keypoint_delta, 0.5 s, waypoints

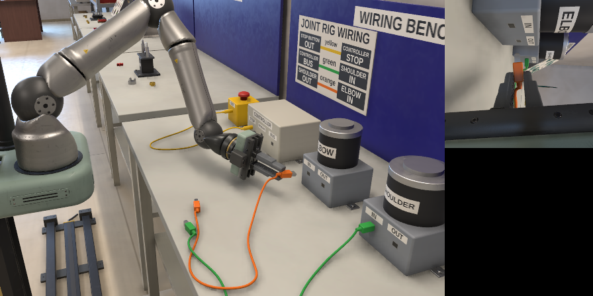R 128 461 908, 75 18 -63, 18 -98 -6, 13. Base. Camera 524, 0 40 92, 100 1 0

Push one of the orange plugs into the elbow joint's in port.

R517516509503478498497503500
